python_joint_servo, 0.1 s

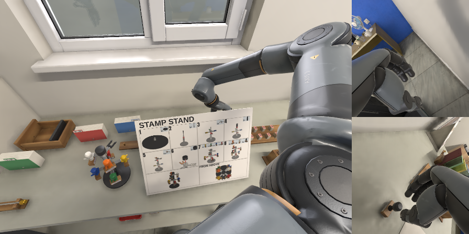R joints 94 81 -125 88 -97 82 -61, 446 -474 82, -24 4 -97, -16 -99 0, 26, tips 16 26 124, 25 68 125, 6 68 124, -13 40 67. L joints 110 102 -117 100 -81 115 -14, 378 445 262, 0 0 -100, 91 -42 0, 42, tips 16 -18 123, 26 -76 124, 6 -76 124, -13 -40 67. Torso joints 614. Base. Camera 121 -40 620, 61 -35 -72, -49 -87 0
right.servo_j([1.632, 1.410, -2.178, 1.539, -1.692, 1.425, -1.069])
right.gripper.move(0.026)
right.move_thumb(0.016, 0.026, 0.124)
right.move_index(0.025, 0.068, 0.125)
right.move_middle(0.006, 0.068, 0.124)
right.move_ring(-0.013, 0.040, 0.067)
left.servo_j([1.923, 1.775, -2.046, 1.737, -1.416, 2.002, -0.245])
left.gripper.move(0.042)
left.move_thumb(0.016, -0.018, 0.123)
left.move_index(0.026, -0.076, 0.124)
left.move_middle(0.006, -0.076, 0.124)
left.move_ring(-0.013, -0.040, 0.067)
torso.move(0.614)
base.move(0.000, 0.000, 0.000)

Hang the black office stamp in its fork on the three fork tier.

right.servo_j([1.632, 1.409, -2.178, 1.538, -1.692, 1.422, -1.068])
right.move_thumb(0.017, 0.024, 0.124)
right.move_index(0.026, 0.069, 0.125)
right.move_middle(0.006, 0.070, 0.124)
left.servo_j([1.923, 1.774, -2.046, 1.737, -1.415, 2.002, -0.245])
left.move_index(0.026, -0.077, 0.124)
